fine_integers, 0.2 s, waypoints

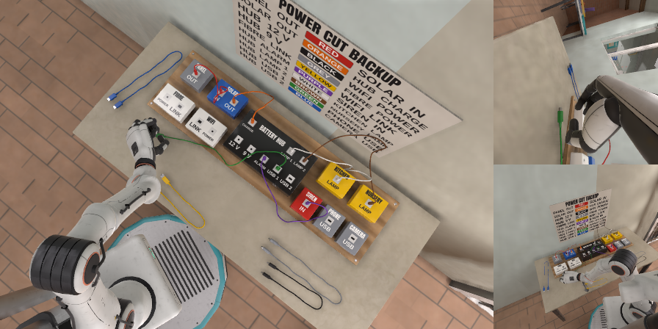R 404 482 42, 60 29 -75, -22 96 19, 12, tips 24 43 155, 25 91 157, 9 62 105, -14 57 93, -31 56 83. Base. Camera 529 49 1277, 7 13 -99, 86 -51 0
40444,48215,4209,-1976,24369,3307,1222,2415,4273,15484,2478,9075,15688,897,6175,10542,-1419,5741,9338,-3091,5648,8318,0,0,0

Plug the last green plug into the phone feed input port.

40068,47973,4609,-661,25573,3622,1167,2445,4242,15531,2429,8998,15676,884,6208,10562,-1426,5734,9355,-2988,5549,8368,2,1,0
